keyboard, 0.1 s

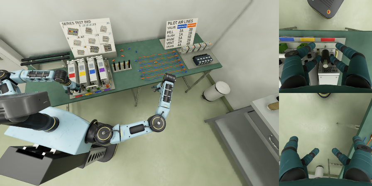R 232 797 376, -8 100 -5, -47 0 88, 112, tips 19 -74 128, 19 73 128, -19 25 130, -19 -25 130. L -470 858 401, 0 100 -1, -95 -1 -31, 48, tips 19 32 131, 19 -32 131, -19 -17 129, -19 18 129. Base. Camera 966, 8 90 43, 100 -9 0

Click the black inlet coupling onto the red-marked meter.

L> x1
